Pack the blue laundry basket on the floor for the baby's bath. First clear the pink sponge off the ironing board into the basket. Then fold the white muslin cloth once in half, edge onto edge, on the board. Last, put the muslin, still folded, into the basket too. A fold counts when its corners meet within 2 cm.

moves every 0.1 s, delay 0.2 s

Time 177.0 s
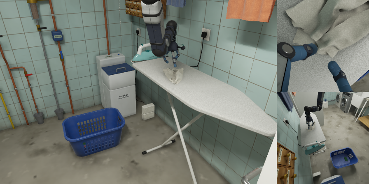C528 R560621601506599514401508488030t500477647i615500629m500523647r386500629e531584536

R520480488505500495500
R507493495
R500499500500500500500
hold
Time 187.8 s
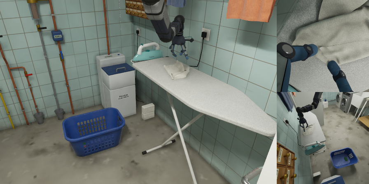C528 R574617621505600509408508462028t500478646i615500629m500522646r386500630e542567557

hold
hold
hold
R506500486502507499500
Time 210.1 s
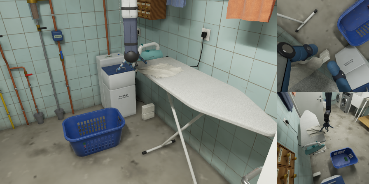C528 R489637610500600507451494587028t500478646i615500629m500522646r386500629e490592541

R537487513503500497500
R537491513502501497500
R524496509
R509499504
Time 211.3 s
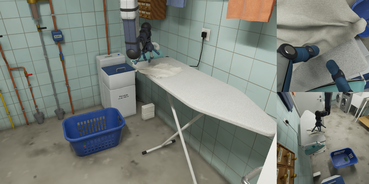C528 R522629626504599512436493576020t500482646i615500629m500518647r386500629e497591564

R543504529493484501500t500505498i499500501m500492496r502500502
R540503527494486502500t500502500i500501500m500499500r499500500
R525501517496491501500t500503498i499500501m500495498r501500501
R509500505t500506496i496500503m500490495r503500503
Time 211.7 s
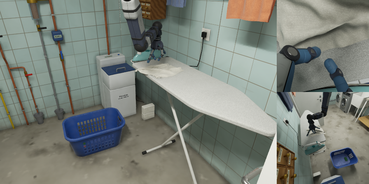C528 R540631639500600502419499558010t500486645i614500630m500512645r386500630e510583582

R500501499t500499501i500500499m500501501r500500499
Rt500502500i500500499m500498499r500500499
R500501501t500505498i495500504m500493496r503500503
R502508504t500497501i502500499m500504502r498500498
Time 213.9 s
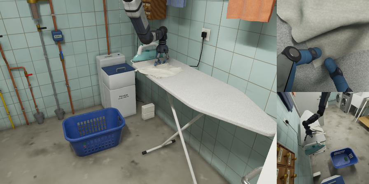C528 R547642649500600500416500554010t500486646i615500629m501513646r386500629e514576591

R498501513500499500500m499503501
R498501512501499500500m498503501
R499501508
Rm499502501
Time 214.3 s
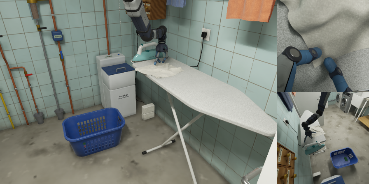C528 R546642654500600500414500552011t500486647i615500629m500513647r386500629e515573596

Rt500499500
hold
hold
hold
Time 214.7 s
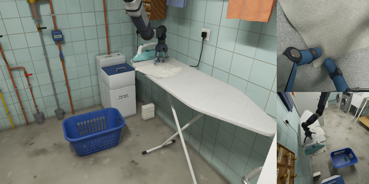C528 R546642656500600500414500551011t500486647i615500629m500514647r386500629e515573596

R500487499
R499474496m499502500
R498472487m500501500
R497478474499502500500m501499500
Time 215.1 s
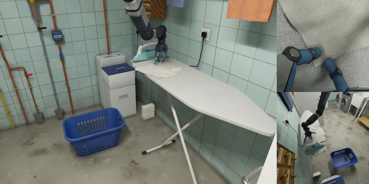C528 R546638655500600501414500551013t500486647i615500629m499515647r386500629e515574595

R496487459500505500500m501499500
R495494448502507499500
R493498442504507497500
R493498442506507496500
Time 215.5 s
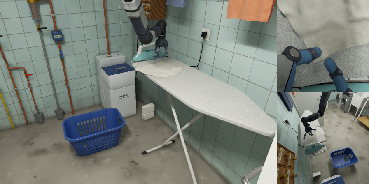C528 R545630646501600501416500554013t500486647i615500629m500515647r386500629e512579587

R493499442505508497500
R493500442503508498500
R493502443501508499500
R493505443499509499500
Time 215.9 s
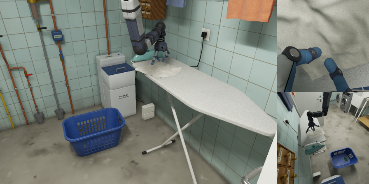C528 R542629619506599509423499564013t500486647i615500629m500514647r386500629e499591560

R493506443498510500500
R493507444497509501500
R493507444496509502500
R494506448496508503500
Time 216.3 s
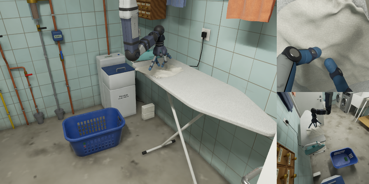C528 R539631594508599508432499574013t500486647i615500629m500514647r386500629e487592545

R496504467497505502500
hold
hold
hold
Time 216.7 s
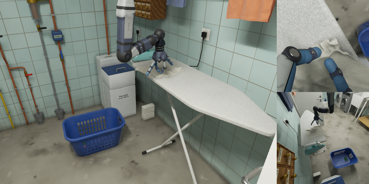C528 R537633577505600504439500579013t500486647i615500629m500514647r386500629e479591542

hold
hold
hold
R501500499
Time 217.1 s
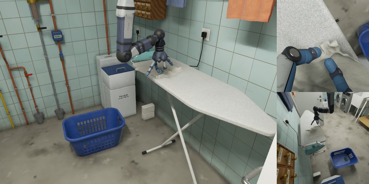C528 R537633577505600503439501579013t500486647i615500629m500514647r386500629e479591542

hold
hold
hold
R494509495499502502500
R488516491498503503500
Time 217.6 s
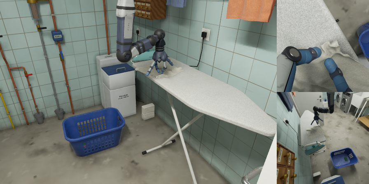C528 R537633577505600503439501579013t500486647i615500629m500514647r386500629e479591542

R489517491498503502500
R494514494499502501500
R498512497
R500510498500500501500
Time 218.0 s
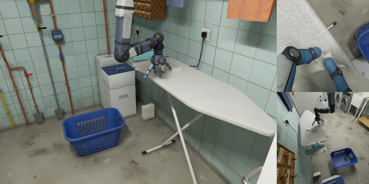C528 R533639574502600501442501582013t500486647i615500629m500514647r386500629e476591540

R502506494
R503502489499500501500
R504502486
R504502485
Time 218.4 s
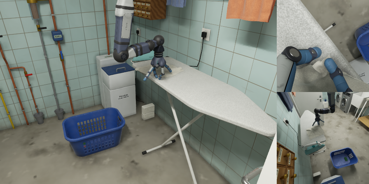C528 R534642571501600501443500582013t500486647i615500629m499515647r386500629e475590540

R504502485
R504502485
R504502485m502498500
R503502486m502498499
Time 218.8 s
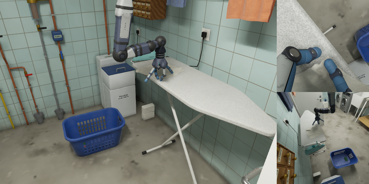C528 R535642566500600501443500582013t500486647i615500629m499515647r386500629e474590542

R502502491
hold
R500501498m502499500
Rm502499500
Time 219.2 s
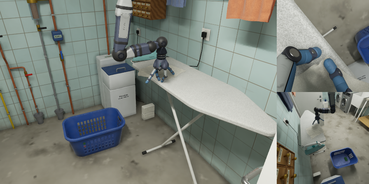C528 R537642562500600501443500582012t500486647i615500629m499514646r386500629e473590543

hold
hold
Rm502500501
hold
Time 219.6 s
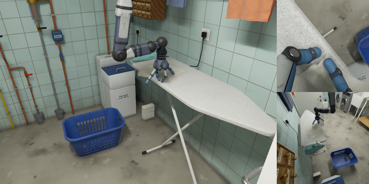C528 R537642562501600500443500582011t500486647i615500629m500513646r386500629e473590543

R500498500
R500487500501500497500
R501477502502499494500
R504474507502497493500m499501500
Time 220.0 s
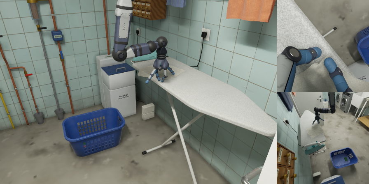C528 R537641562501600500443500582012t500486647i615500629m501513647r386500629e473590543

R511476513502494493500
R516482518502490494500
R518487521501486494500m499500500
R519489523501485494500
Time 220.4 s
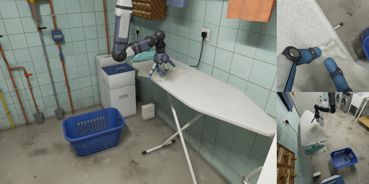C528 R541630567512599504436504577012t500486647i615500629m501514647r386500629e474590543

R519489524501484495500
R520489524501484495500
R520489524500484495500
R520489524500484496500
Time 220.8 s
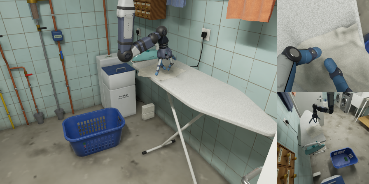C528 R549625577518598509420510560012t500486647i615500629m500514647r386500629e483592545

R518489522499485497500
R511493513500491498500
hold
R500501500500500500500
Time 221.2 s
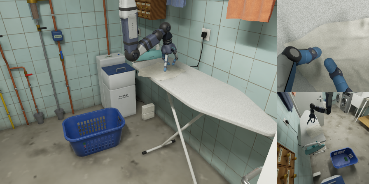C528 R557621585521597512411514543012t500486647i615500629m500514647r386500629e492592549

hold
R500500500
R501502500500500501500
R507513504499500503500
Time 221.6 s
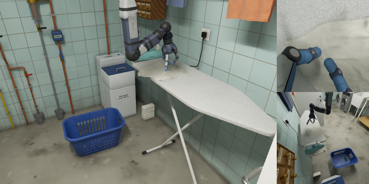C528 R557621585521597511411514543012t500486647i615500629m500514647r386500629e492592549

R513524507498500504500
R516528509496500507500
R515527509495500509500
R514524508495500509500
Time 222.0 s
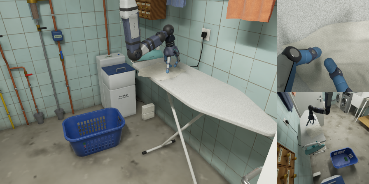C528 R561630588514599508410510542012t500486647i615500629m500514647r386500629e497592552

R510521506495500508500
R507516504497500505500
R504512502498500503500
R502510499
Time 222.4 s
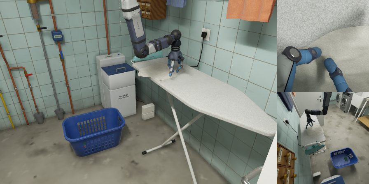C528 R565639590503600502409502542012t500486647i615500629m500514647r386500629e506590557

R503508497499501501500
R505505491500502501500
R508501487500503501500
R509501484500503501500
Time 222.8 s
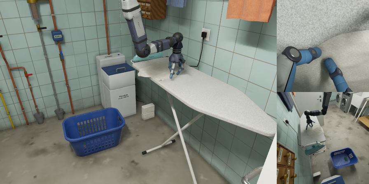C528 R566642590501600500410501543012t500486647i615500629m500514647r386500629e508590558

R509501484499503500500
R509501484499504500500
R509501484500504500500
R510501484500504500500m501500500
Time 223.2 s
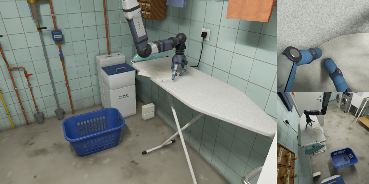C528 R570642583500600500412500547011t500487646i615500629m499514647r386500629e509590557

R509501485m502500500
R505501491
R501501496500501499500
Rt500498501
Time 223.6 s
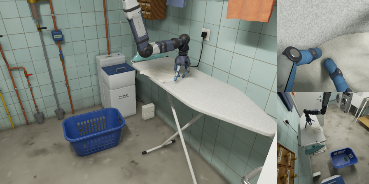C528 R574642577499600500414499551011t500487646i615500629m500514647r386500629e511589556

hold
R500499499
R499490499500500498500t500498501
R499479500501500495500
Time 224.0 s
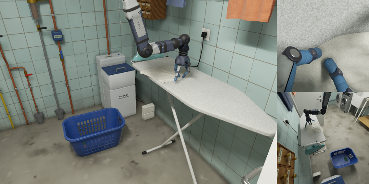C528 R574642577500600500414500551012t500486647i615500629m501514647r386500629e511589555

R498474500503500491500t500500499m499500500
R498472499504500489500
R495468498504500490500t500501500
R496466498503500492500t500501500
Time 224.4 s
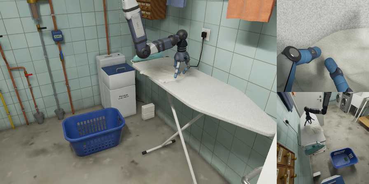C528 R573632577512599504415508552013t500485646i615500629m500514647r386500629e506591554

R497479499501500495500
R499493499
hold
R501500500
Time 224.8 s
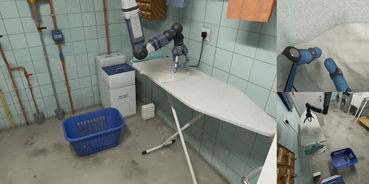C528 R572622576520598506416514552012t500486647i615500629m500514647r386500629e503591553

R501501501501501501500t500498500m500502500
R503502502502508502500t500494500m500505500
R505503503502515503500t500491500m500509500
R506504504502518503500m500507500
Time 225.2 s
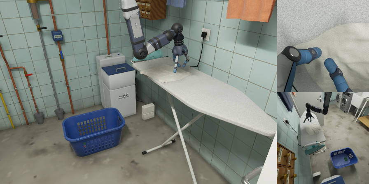C528 R573622576519598507416513554014t500485646i615500629m500515647r386500629e504591553

R506504505503519502500
R505505504503519502500
R505504504503518502500
R506504504503518501500
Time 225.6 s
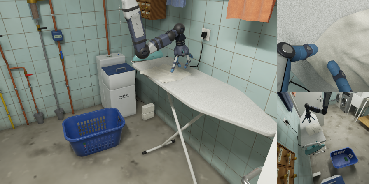C528 R575625578517598506436507577029t500477646i615500629m500522647r386500629e507590554

R506504504503518501500
R505504504503518502500
R505504504503518503500
R506504504503519503500
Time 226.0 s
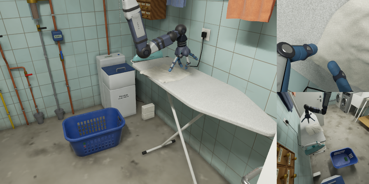C528 R578626580516599505459502591030t500477646i615500629m500523647r386500629e509590555

R506504504502519503500
R505504504502518503500
R506504504501518503500
R506504504501518503500
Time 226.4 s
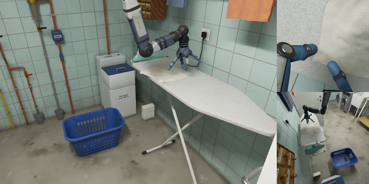C528 R580628582513599505486497599030t500477646i615500629m500523647r386500629e513589557

R506504504501518503500
R505504504501518504500
R505504504501518504500
R506503504501519503500
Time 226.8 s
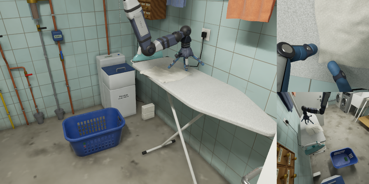C528 R582630583510599503510496599030t500477646i615500629m500523647r386500629e516588558

R505504504500519503500
R506504505500518503500
R506504504500518502500
R506504504500518502500
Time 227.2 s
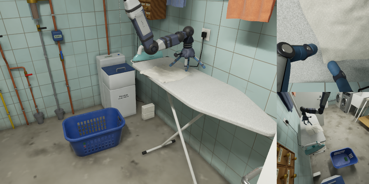C528 R585632585505600502540497592030t500477646i615500629m500523647r386500629e521585560

R505504504500518502500
R506504504500519502500
R506504504500519502500
R505504504500518502500
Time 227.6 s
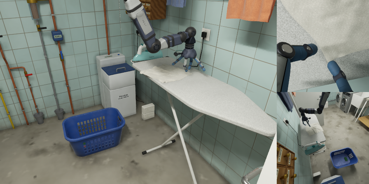C528 R587633586502600501561498579030t500477646i615500629m500523647r386500629e524584562

R504503504500517501500
R503502502500510501500
R501501501500503500500
R501500500
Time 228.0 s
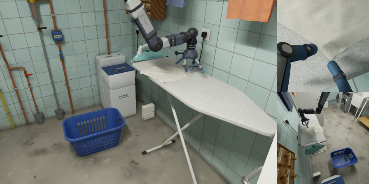C528 R589635588500600500580500561030t500477646i615500629m500523647r386500629e527582563

hold
R500501500
R498508501500501500500
R497513501
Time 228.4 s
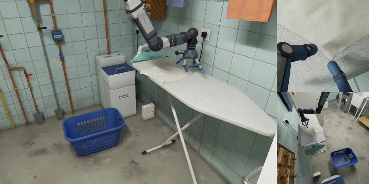C528 R589635588500600500580500560030t500477646i615500629m500523647r386500629e527582563

R498513501500501500500
R499510500
R499509500
R499508500
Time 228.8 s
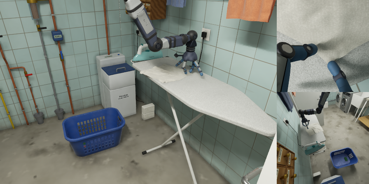C528 R588640589500600500581500559030t500477646i615500629m500523647r386500629e526583563

R500505500
hold
R500501500
Rm500501500
Rt500502500m500499500
Rt500505500m500496500
hold
Rt500505500m500495500
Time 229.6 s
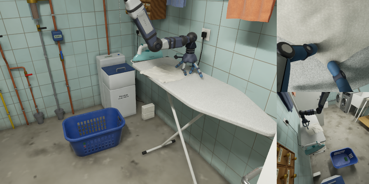C528 R588642589500600500581500559029t500477646i615500629m500522646r386500629e526583563

Rt500505500m500495500
Rt500505500m500495500
Rt500505500m500495500
Rt500506500m500495500
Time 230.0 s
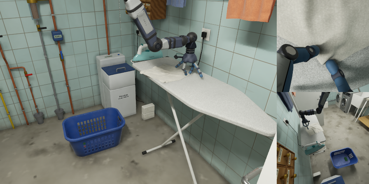C528 R588642589500600500581500559018t500483647i615500629m500517647r386500629e526583563

Rt500506500m500495500
Rt500501500m500494500
Rm500494500
Rm500494499
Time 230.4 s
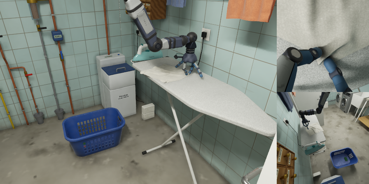C528 R588642588500600500581500559009t500488647i615500629m500513647r386500629e526583563

Rm500494499
Rm500494500
Rm500494502
Rt500502499m500494501
